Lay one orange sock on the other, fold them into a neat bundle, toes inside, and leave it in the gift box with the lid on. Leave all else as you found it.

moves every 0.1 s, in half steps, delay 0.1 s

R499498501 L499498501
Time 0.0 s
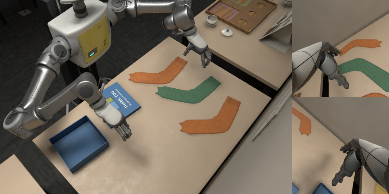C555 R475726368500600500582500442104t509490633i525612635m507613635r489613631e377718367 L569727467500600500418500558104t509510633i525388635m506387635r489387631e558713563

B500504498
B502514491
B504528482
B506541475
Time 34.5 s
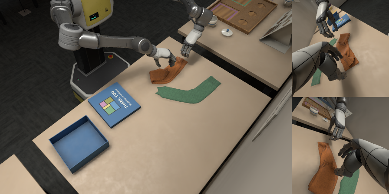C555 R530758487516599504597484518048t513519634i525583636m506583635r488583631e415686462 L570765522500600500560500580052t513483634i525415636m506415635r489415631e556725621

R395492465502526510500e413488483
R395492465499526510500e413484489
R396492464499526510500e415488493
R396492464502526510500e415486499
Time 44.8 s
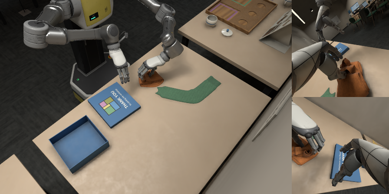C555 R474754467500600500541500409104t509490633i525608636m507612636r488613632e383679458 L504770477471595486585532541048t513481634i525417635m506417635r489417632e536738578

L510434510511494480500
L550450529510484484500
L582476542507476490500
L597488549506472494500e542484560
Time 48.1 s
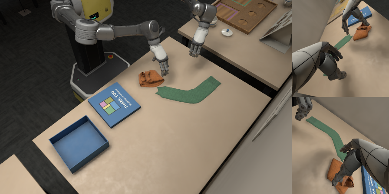C555 R526761486495600503560505420104t509490633i525608636m507612636r488613632e431686470 L577754511500600500536500593048t513481634i525417635m506417635r489417632e555718613

R474494495507464507500e461496480
R474494495507462507500e466494484
R474492495507462507500
R476492493507464507500
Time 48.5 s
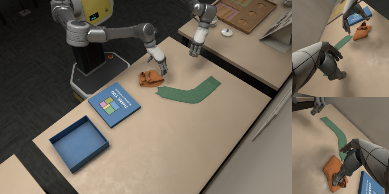C555 R521760485488599506579513440104t509490633i525608636m507612636r488613632e422685466 L577754511499600500536500593048t513481634i525417635m506417635r489417632e555718613

R476494493507464507500
R474494495507464507500
R474494495506464508500
R476492493506464508500
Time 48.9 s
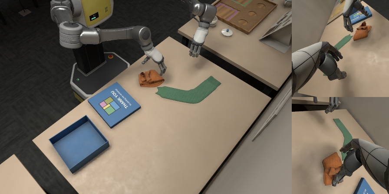C555 R516759484482598506590519461104t509490633i525608636m507612636r488613632e418685463 L577754511499600500536500593048t513481634i525417635m506417635r489417632e555718613

R474492495507464507500
R474494495507464507500
R474494495507462507500e493504496
R476496496506462508500e499504499
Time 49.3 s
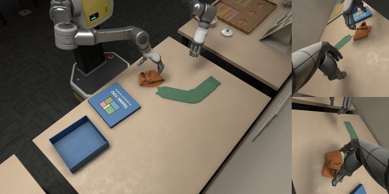C555 R510758482474597505596526492104t509490633i525608636m507612636r488613632e412685461 L577754511500600500536500593048t513481634i525417635m506417635r489417632e555718613

R479498496506464508500
R480510498506472506500
R483520498504482504500
R486530497501490501500
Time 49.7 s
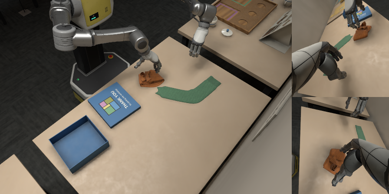C555 R506758481470595502594530515104t509490633i525608636m507612636r488613632e412686461 L577754511500600500536500593048t513481634i525417635m506417635r489417632e555718613

R492538500
R492536500
R492528500
R484512499
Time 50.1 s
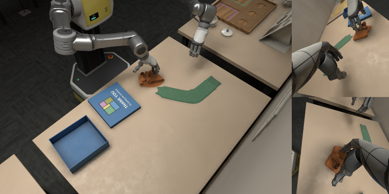C555 R504766481469595501593530519104t509490633i525608636m507612636r488613632e411691459 L577754511500600500536500593048t513481634i525417635m506417635r489417632e555718613

R477504498
R473500496
R472498498e484496496
R473496496e483492498
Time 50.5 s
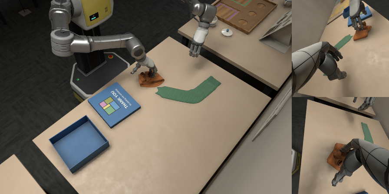C555 R500768480469595501593530519104t509490633i525608636m507612636r488613632e407692458 L577754511500600500536500593048t513481634i525417635m506417635r489417632e555718613

R472492498
R470490496
R470488496
R472490495
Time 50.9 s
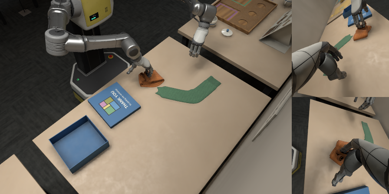C555 R494767479469595501593530519104t509490633i525608636m507612636r488613632e402689457 L577754511499600500536500593048t513481634i525417635m506417635r489417632e555718613

R470494496
R470500496
R470506496
R472510495
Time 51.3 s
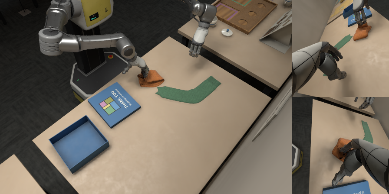C555 R487766478469595501594530519104t509490633i525608636m507612636r488613632e394689456 L577754511500600500536500593048t513481634i525417635m506417635r489417632e555718613

R473512496
R473510496
R473510499
R472508498
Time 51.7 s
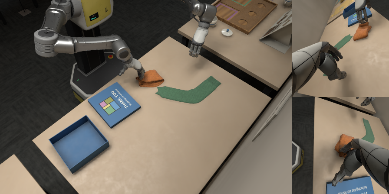C555 R482768477469595501593530519104t509490633i525608636m507612636r488613632e390690455 L577754511500600500536500593048t513481634i525417635m506417635r489417632e555718613

R470504496
R473482496501502496500
R477458498503502489500
R480442500504502479500e446480507
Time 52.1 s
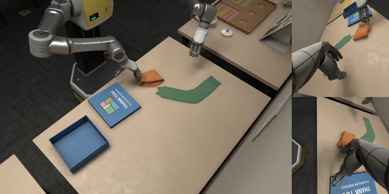C555 R477768476470595502594529518104t509490633i525608636m507612636r488613632e384690455 L577754511499600500536500593048t513481634i525417635m506417635r489417632e555718613

R484442502505502474500
R492462500502500483500
R497486500
hold
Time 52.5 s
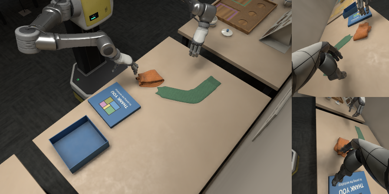C555 R474758476485599504597514518104t509490633i525608636m507612636r488613632e372686457 L577754511500600500536500593048t513481634i525417635m506417635r489417632e555718613

hold
hold
hold
R499498504
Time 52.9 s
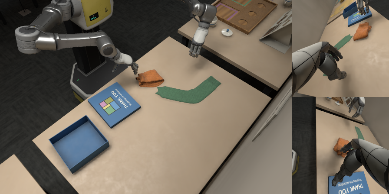C555 R474758476485599504597514518104t509490633i525608636m507612636r488613632e372686457 L577754511500600500536500593048t513481634i525417635m506417635r489417632e555718613

hold
hold
hold
R513500504499516499500
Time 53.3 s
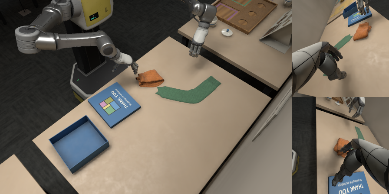C555 R474758476485599504597514518104t509490633i525608636m507612636r488613632e372686457 L577754511500600500536500593048t513481634i525417635m506417635r489417632e555718613

R526502505497532497500
R533504506497538497500
R533504506497538497500
R531506505496536496500
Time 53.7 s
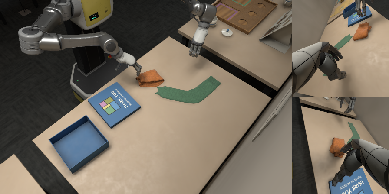C555 R480759477487599506599513496104t509490633i525608636m507612636r488613632e375687456 L577754511500600500536500593048t513481634i525417635m506417635r489417632e555718613

R531506505494536497500
R530506506494538497500
R530504506494538497500
R531504505497536497500
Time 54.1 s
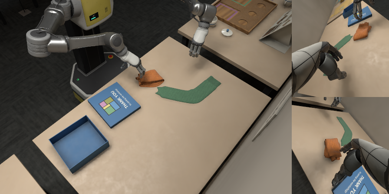C555 R487760478490599506594511468104t509490633i525608636m507612636r488613632e383690455 L577754511500600500536500593048t513481634i525417635m506417635r489417632e555718613

R533504506497536497500e554506502
R533504506494538497500
R531504505494536497500
R530504506496536499500
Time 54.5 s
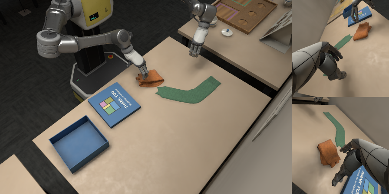C555 R495761478494600506582508443104t509490633i525608636m507612636r488613632e393691455 L577754511500600500536500593048t513481634i525417635m506417635r489417632e555718613

R530504506496536499500
R533504506494536497500
R533504506494538497500
R530504506496538499500e565504518
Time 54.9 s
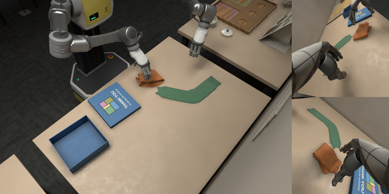C555 R502763479496600504563505423104t509490633i525608636m507612636r488613632e406693457 L577754511500600500536500593048t513481634i525417635m506417635r489417632e555718613

R530504506496536499500e563500521
R531504505494536497500
R531506505494536497500
R528508505496536499500
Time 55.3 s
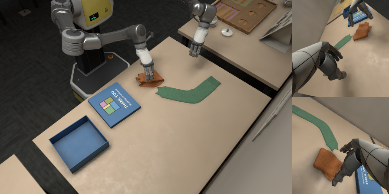C555 R509764480499600502539502408104t509490633i525608636m507612636r488613632e419694462 L577754511500600500536500593048t513481634i525417635m506417635r489417632e555718613

R523516505496534499500
R514532503497520497500
R507550501499506499500
R501554501e516534504
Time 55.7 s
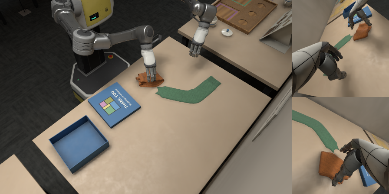C555 R514771481500600500520500402104t509490633i525608636m507612636r488613632e430700466 L577754511500600500536500593048t513481634i525417635m506417635r489417632e555718613

R499548501e513528504
R496542502
R497534500
R497520500
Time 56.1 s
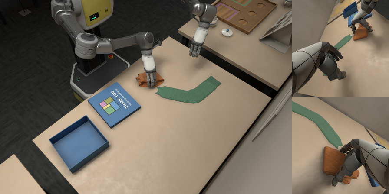C555 R514780481500600500521500402104t509490633i525608636m507612636r488613632e432704467 L577754511500600500536500593048t513481634i525417635m506417635r489417632e555718613

hold
hold
Ri500505498
Ri500506498
Ri501507498
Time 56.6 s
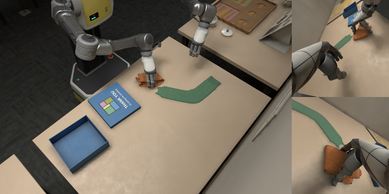C555 R514782481500600500521500402104t509490633i524609636m507612636r488613632e432706466 L577754511500600500536500593048t513481634i525417635m506417635r489417632e555718613

R499498499i501507498
R497498497i500503499
Ri500499501
Ri500498501
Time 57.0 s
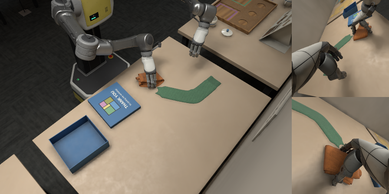C555 R514782480500600500521500402104t509490633i525614634m507612635r488613632e432706466 L577754511500600500536500593048t513481634i525417635m506417635r489417632e555718613

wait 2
Rt501506501i500494501m500497500r500497500
Rt501509501i500491501m500493500r500494500
Rt502511500i500489500m500491500r500491500
Rt502510500i500490500m500490500r500490500
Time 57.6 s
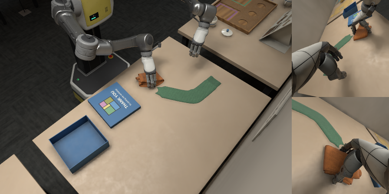C555 R514782480500600500521500402096t510496634i525607636m507609635r488609632e432706466 L577754511500600500536500593048t513481634i525417635m506417635r489417632e555718613

Rt502510500i500490500m500490500r500490500
Rt502510500i500490500m500489500r500490500
Rt502511500i500489500m500489500r500489500
Rt502511500i500489500m500489500r500489500
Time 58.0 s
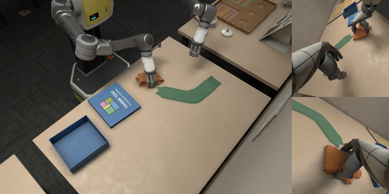C555 R514782480500600500521500402070t512509634i525593636m506596635r488596632e432706466 L577754511500600500536500593048t513481634i525417635m506417635r489417632e555718613

Rt502510500i500489500m500489500r500489500
Rt501507500i500495500m500494500r500495500
Rt500502500i500496500m500495500r500495500
Rt500502500m500496500r500496500
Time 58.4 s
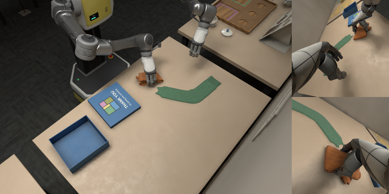C555 R514782480500600500521500402045t514520634i525581636m506583635r488583632e432706466 L577754511500600500536500593048t513481634i525417635m506417635r489417632e555718613

Rt500505499i500494499m500498499r500494500
Rt501519496i499487497m500495498r500493500
Rt502526493i499484496m500492498r500494500
Rt501516496i499491498m500494499r500495499
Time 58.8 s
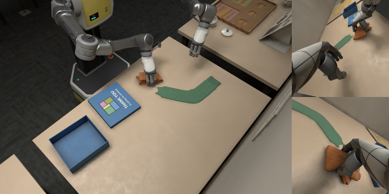C555 R514782480500600500521500402032t515527633i525574635m506578634r488577632e432706466 L577754511500600500536500593048t513481634i525417635m506417635r489417632e555718613

R499484501t499503500i500497500m500497500r500495499
R499458501t498496502i500499501m500499501r500495500
R497438500t498495502i500500501r500496500
R497432500t498496502m500499501r500496500e493460502
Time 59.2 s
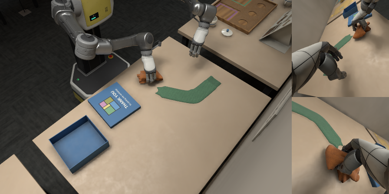C555 R514778480500600500521500402016t517538631i524567634m506572634r489570631e431703466 L577754511499600500536500593048t513481634i525417635m506417635r489417632e555718613

R496432499t499497501e494458503
R491432492t499498501r500497500e489462500
R484432482m500499500e477464495
R473434471t499498500e463464489
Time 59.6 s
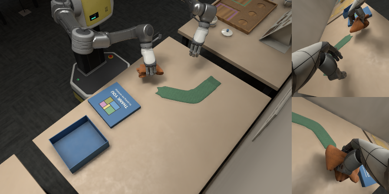C555 R513764480501600500521500402021t516533633i524568634m506571635r489566631e428694466 L577754511499600500536500593048t513481634i525417635m506417635r489417632e555718613

R474450472
R484474485t500499500r500499500
Ri500500501
hold
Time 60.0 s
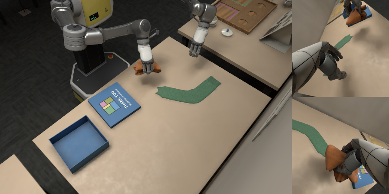C555 R509754475501600500521500402022t515531633i524568634m506571635r489565631e422688464 L577754511500600500536500593048t513481634i525417635m506417635r489417632e555718613

hold
hold
hold
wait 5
B500499500
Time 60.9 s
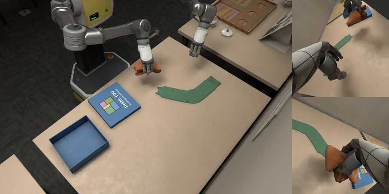C555 R509754475500600500521500402023t515530634i524568636m506571635r489565631e422688464 L577754511500600500536500593048t513481634i525417635m506417635r489417632e555718613

B500497500
B500495500
B500494500
B500493500
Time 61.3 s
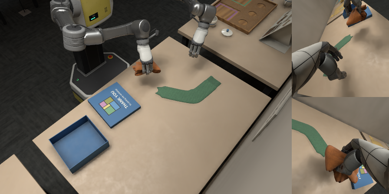C555 R508754474500600500521500402023t515530634i524568636m506571635r489565631e421688463 L576754510499600500536500593048t513481634i525417635m506417635r489417632e554718612

B500492500
B500491500
B499491500
B499490500
